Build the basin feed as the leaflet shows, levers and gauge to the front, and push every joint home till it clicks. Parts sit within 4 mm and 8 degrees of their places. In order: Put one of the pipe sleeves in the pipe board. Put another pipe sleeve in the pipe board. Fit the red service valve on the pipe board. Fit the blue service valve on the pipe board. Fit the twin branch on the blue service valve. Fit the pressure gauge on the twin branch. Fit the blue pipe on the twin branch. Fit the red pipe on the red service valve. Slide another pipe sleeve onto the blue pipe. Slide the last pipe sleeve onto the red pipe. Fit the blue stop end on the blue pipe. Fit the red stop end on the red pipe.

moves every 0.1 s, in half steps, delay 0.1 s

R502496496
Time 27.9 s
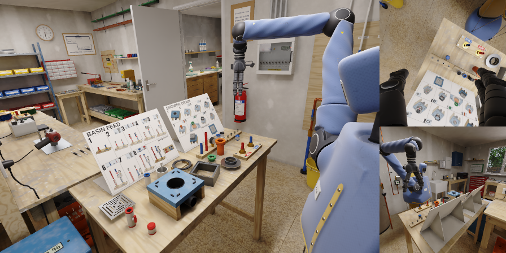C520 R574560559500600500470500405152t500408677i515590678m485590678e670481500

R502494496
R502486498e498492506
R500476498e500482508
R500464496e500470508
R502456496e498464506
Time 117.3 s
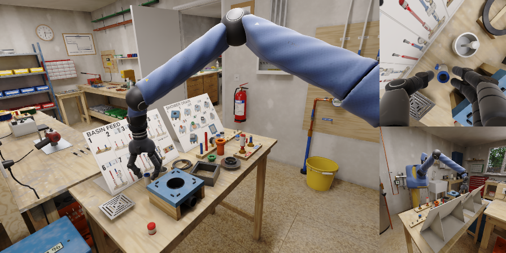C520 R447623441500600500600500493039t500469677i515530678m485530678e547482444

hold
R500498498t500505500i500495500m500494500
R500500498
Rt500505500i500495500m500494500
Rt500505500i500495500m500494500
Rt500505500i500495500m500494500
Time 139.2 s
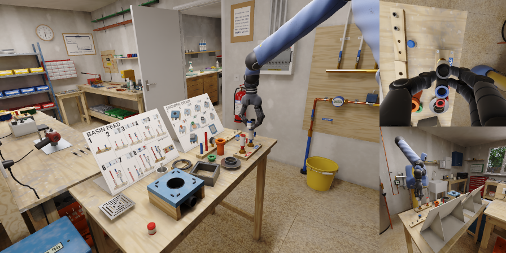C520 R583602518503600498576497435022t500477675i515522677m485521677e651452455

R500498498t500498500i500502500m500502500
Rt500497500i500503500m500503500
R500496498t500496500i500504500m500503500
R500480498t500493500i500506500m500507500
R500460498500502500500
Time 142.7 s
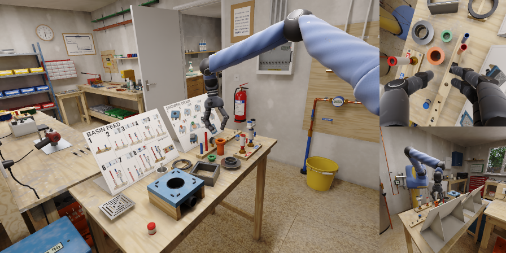C520 R532606521508597476416519550041t500468677i515531678m485531678e613484476

R470528499500534492500
R482522501500518496500
R494510500
hold
hold
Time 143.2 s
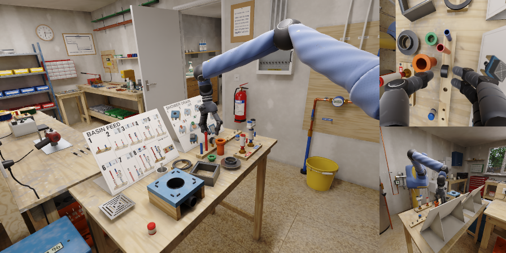C520 R528611521508596474426523564041t500468677i515531678m485531678e607489478

hold
R504512496t500504500i500495500m500497501
R508526498t500505500m500496500
R508534498t500505500i500495500m500496500
R504532498502500502500t500501500i500499500m500499500
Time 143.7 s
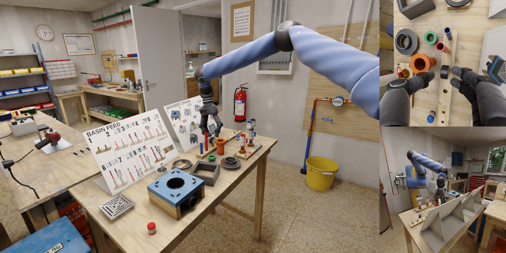C520 R528616521508596474426523564033t500472677i515527678m485528678e608493480

R502526496t500507498i500494499m500494499
R502516494t500502500i500498500m500497500
R504506496t500506499i500495499m500496499
R504500498t500498501i500501500m500500501
hold
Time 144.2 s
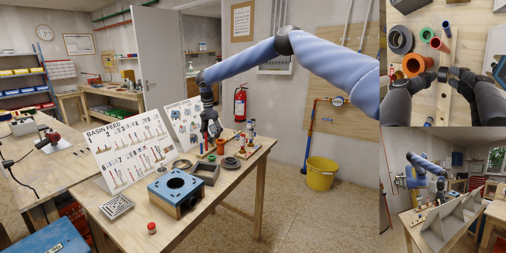C520 R528621521507597475426522564024t500477676i515523678m485524677e609496481

R502496498
Rt500504500i500496500m500496500
Rm500494499
R504498498
Rt500504500i500496500m500495500
Rt500499500i500496500m500500501
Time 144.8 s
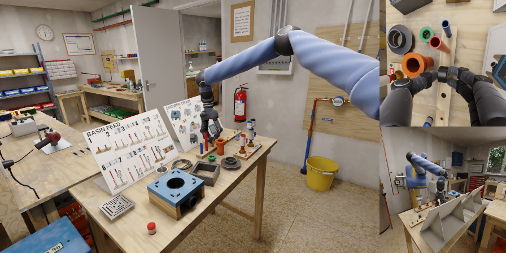C520 R528621521507597475426522564019t500478676i515520678m485520678e609496481

Rt500505498i500497499m500496499
Rt500517493i500489496m500488495
R502498496t500528487i500481492m500479491
Rt500529486i500479491m500477490
Ri500478490m500476490
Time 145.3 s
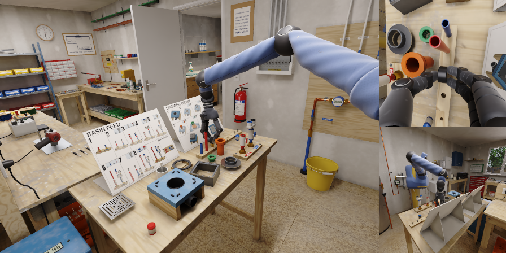C520 R528621521507597475426522564015t500481675i515519678m485519678e609496481

Ri500477490
hold
hold
R504480496
R504462496
R510438496
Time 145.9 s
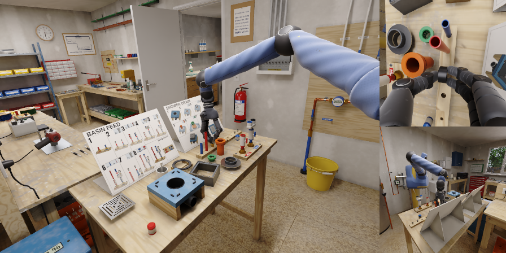C520 R528619521507597476426521564014t500482675i515518677m485519678e610494481

R520422497500500500500
R534410497e509436472
R546410496500500502500e518422465
R558414498502500502500e533430467
R570420501502500502500
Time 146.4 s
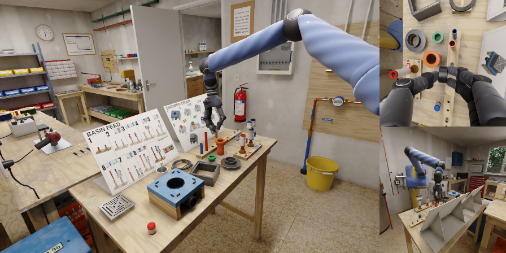C520 R536599521506597476426520564014t500482675i515519678m485519678e619475473

R578428501502500502500
R582434499502500502500
R588438498502500502500
R592440498502500502500
R596448500502500502500e559464470
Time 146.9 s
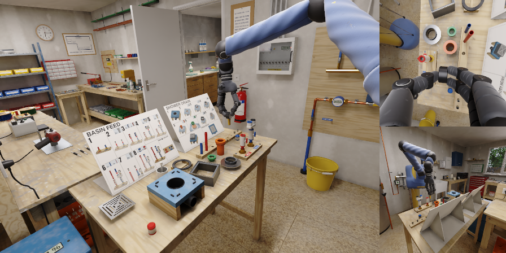C520 R557581521503598479425516565014t500482675i515519678m485519678e641463466

R596458502
R594468500502500500500t500525488m500475489
R588478498
R574492499500500500500e546504494
R554506500500500500500e534516505
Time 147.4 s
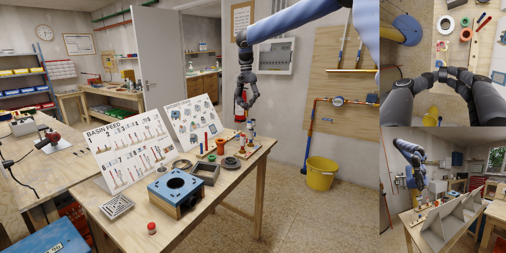C520 R582573522501598481425513565014t500482675i515518678m485519678e659457458

R530518499e514518511
R510520498
R500512496
hold
hold
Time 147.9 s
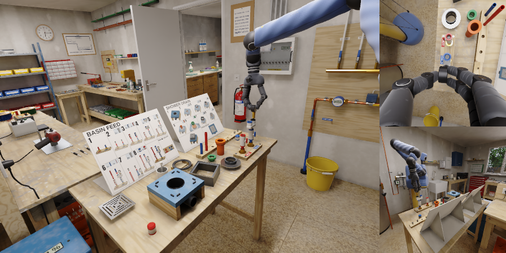C520 R587577522501598481425514565014t500482675i515518678m485519678e663459459

hold
hold
R498498500502502502500
R498498500504504502500
R500500500
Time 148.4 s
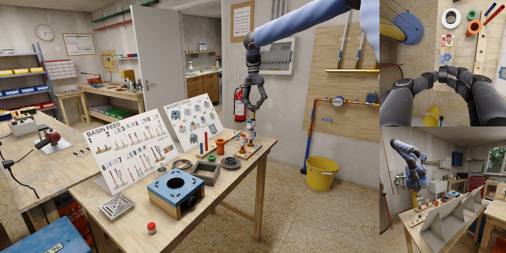C520 R587577522500598481426512566014t500482675i515518678m485519678e664460459

R500502498
R498506500
R498508500
R498508498
R500508496
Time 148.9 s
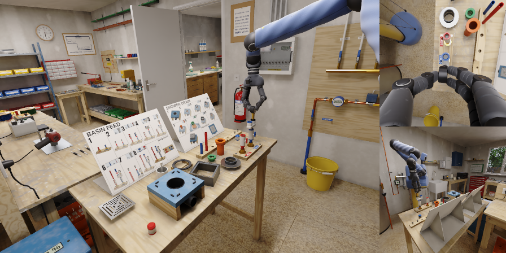C520 R587579523500598482426512567014t500482675i515518678m485519678e664461460

R502508494
R504508494500500502500
R504508496
R504508496
R502508494
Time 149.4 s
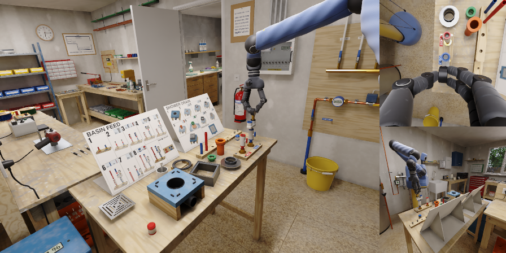C520 R587582522499598482426511567014t500482675i515518678m485519678e666463461

R502506494
R502504496
R500504496
R500506496
R500508498t500524489i500476489m500475488
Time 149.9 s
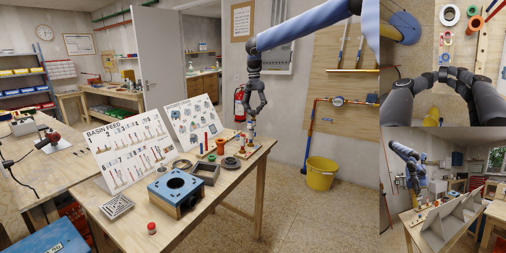C520 R588584522499598482426511567014t500482675i515518678m485519678e667464461

R500512498
R500516498
R500518496
R498520496t500527487i500478491m500477491
R496524496
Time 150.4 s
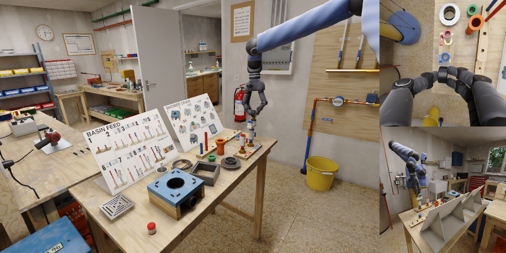C520 R588585522499598482426511567014t500482675i515518677m485518677e667464462

R498498498
hold
R498500494
hold
hold
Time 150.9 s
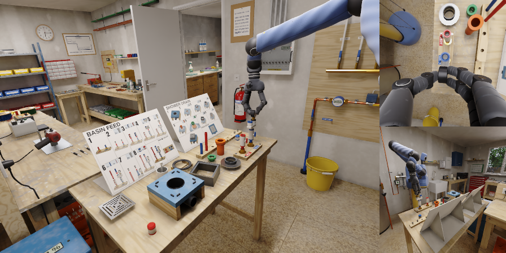C520 R588585522499598482426511567014t500482675i515518677m485519678e667464462

hold
Rt500517493i500486495m500486495
R498498496t500503499i500498499m500497499
Rt500499500i500501500m500501500
R500498496t500498500i500502500m500502500
Rt500497500i500503500m500503500
R500496496t500494500i500506500m500506500
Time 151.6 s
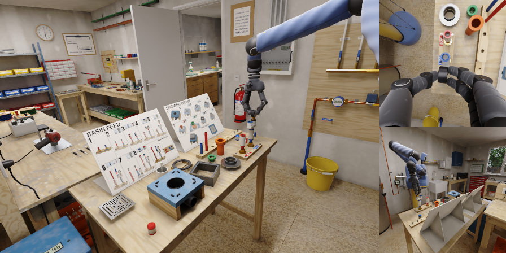C520 R588585522499598482426511567019t500479676i515521678m485521678e667464462

R500482496t500493500i500507500m500507500
R500466496t500495501i500505500m500505500
R492456496502496500500t500497501
R480454491502490502500
R455462486500478504500
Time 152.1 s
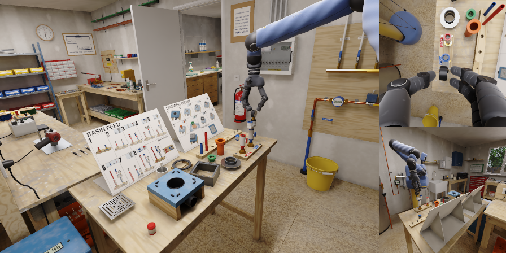C520 R586577521499599483424510564032t500472676i515527678m485527678e666460459

R429470481500466504500
R413478478500456506500
R409482478500448508500
R415490476502446508500e418486503
R419496475502446508500
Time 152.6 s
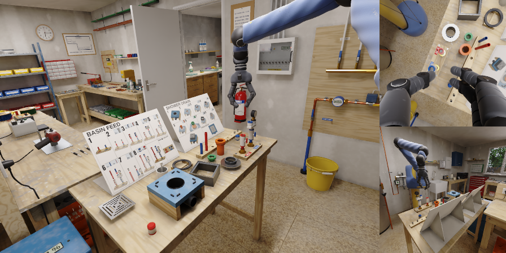C520 R564572516501599483404506528033t500472677i515527678m485527678e648454458

R421502473500446508500
R423508475500446510500
R425514477500446510500
R429514477500446510500
R433514475500446508500
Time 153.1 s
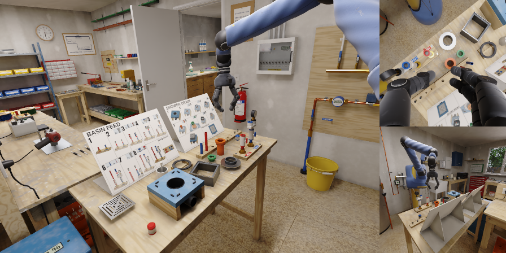C520 R543575510503599483403499477033t500472677i515527678m485527678e629453458

R437514475500446508500e432500497
R437518479500446510500e432504497
R437522483500446510500
R441530483500446510500
R443534484500446510500
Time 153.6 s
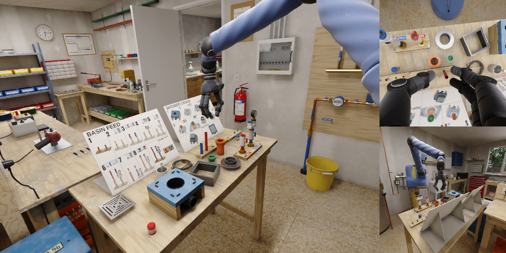C520 R525581505505599485427493432033t500472677i515527678m485527678e611452455

R445546484498448508500
R445558484498450508500
R451568484500452508500
R463570486500456508500
R476570489500464508500e451538514
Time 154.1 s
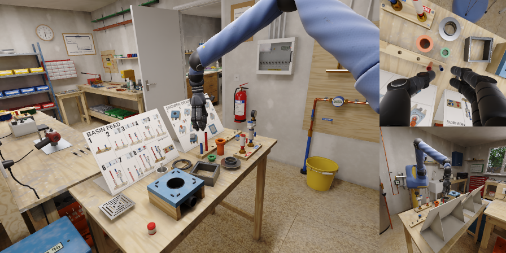C520 R511598501506599485466488407033t500472677i515527678m485527678e594458456

R488568492500474506500
R496552496500484504500
R502532498
R504512498
R504500498502500502500
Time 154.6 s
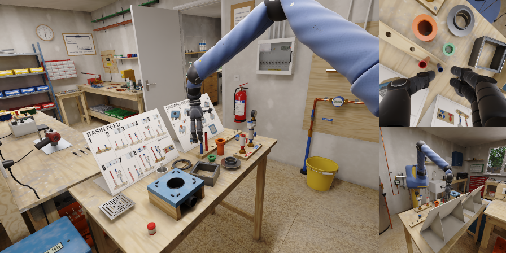C520 R509611501506599485479487403033t500472677i515527678m485527678e589464458

R502496498
hold
R502500498t500503500i500497500m500496500
R502514500t500504499i500498500m500497499
R502528502t500513496i500491498m500490497
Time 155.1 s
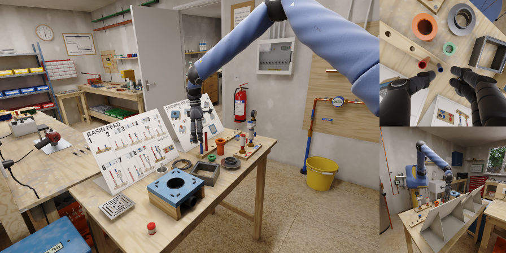C520 R509612501506599486479487403029t500474676i515525678m485525678e589464459

R502540502t500503500i500499500m500498500
R500540502t500510497i500492498m500492498
R502534500t500494502i500502501m500503502
R502522498i500502501
R502508498
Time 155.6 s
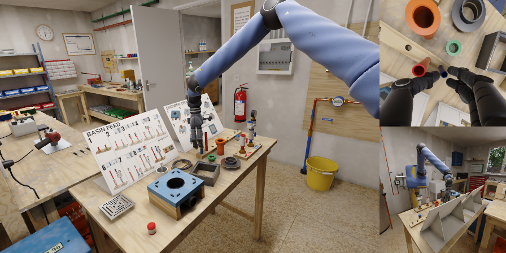C520 R508622502506599486479487403021t500478675i515522677m485521678e587471462

Rt500497501
hold
hold
R500498498t500503500i500497500m500496500
R498498498t500504500i500496500m500495500
Rt500504500m500495500
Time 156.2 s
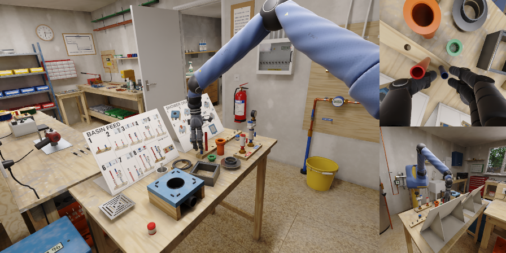C520 R508623502506599486479487403023t500476676i515522678m485522678e587471462

Rt500504500i500496500m500495500
Rt500504500i500496500m500495500
Rt500504500i500496500m500495500
Rt500504500i500496500m500495500
Rt500504500i500496500m500495500
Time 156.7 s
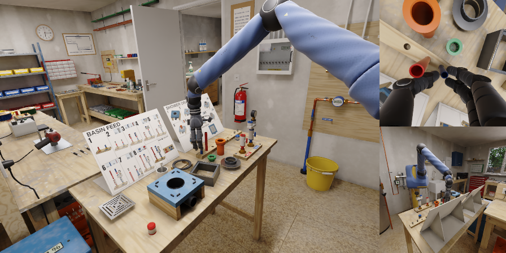C520 R508623502506599486479487403011t500482676i515517678m485515678e587471462

Rt500504500i500496500m500495500
Rt500499500i500501500m500494500
Rt500504498i500496498m500497498
Rt500514494i500489495m500491495
Rt500523488i500481492m500485491
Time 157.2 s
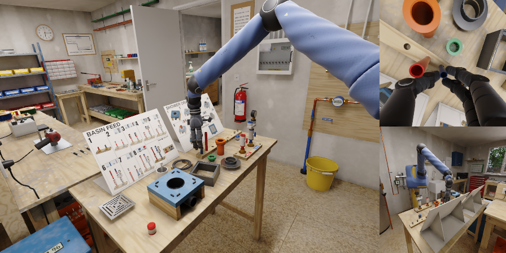C520 R508623502506599486479487403004t500485676i515515678m485507677e587471462

Rt500524487i500479491m500484492
R502494498t500518490m500490495
R502480498t500512495i500483493m500496498
R500460498t500506498i500487496m500500501
R500434498
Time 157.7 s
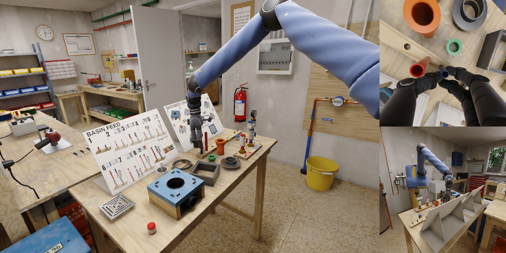C520 R508621502506599486479487403000t500490674i515515677m485501673e588469461

R504416500500496500500t500508497m500499500
R516412501500490500500e501458468
R528416501500486500500t500512495i500485494m500496498e503456466
R546424504500480500500t500515493i500482492m500493497e509456466
R560430507498476500500t500512494i500485493m500496498
